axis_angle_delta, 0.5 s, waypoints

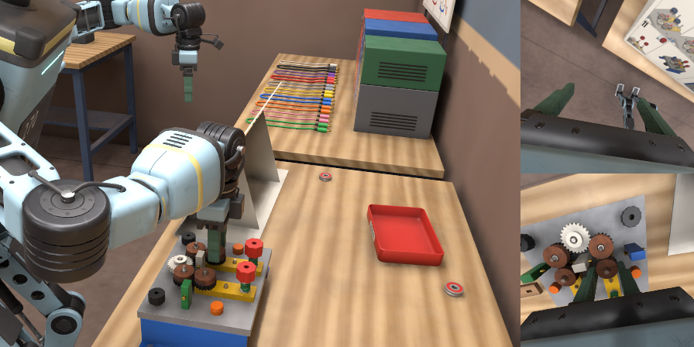R 468 -247 109, 0 0 -100, 28 96 1, 36. L 411 381 208, 0 0 -100, 0 -100 0, 110. Base. Camera 426 -1023 654, 13 89 -45, 99 -12 6

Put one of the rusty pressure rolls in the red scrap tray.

right position: 0.1 0.0 3.0; gripper: 0.0
base: 0.0 0.0 0.0
